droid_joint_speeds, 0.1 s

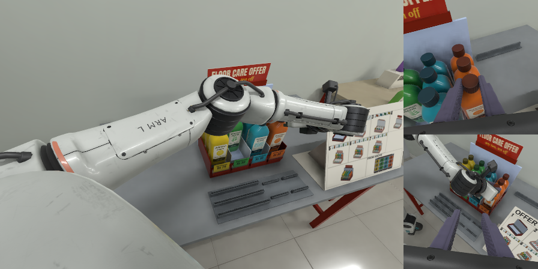R joints 105 44 -88 63 136 -83 -60, 574 -176 414, 7 74 -67, 99 -10 0, 44. L joints 92 -11 -112 41 52 -81 100, 722 88 231, 64 52 -57, 63 -78 0, 32. Torso joints 394. Base. Head 36 42. Camera 138 49 590, 60 44 -67, 59 -81 0

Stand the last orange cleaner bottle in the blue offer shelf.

[0.00, 0.00, 0.00, 0.00, 0.00, 0.00, 0.00, 0.65, -0.01, 0.00, 0.00, -0.02, 0.00, 0.01, -0.01, 0.82, 0.000, 0.000, 0.000, 0.00, 0.00, 0.00]
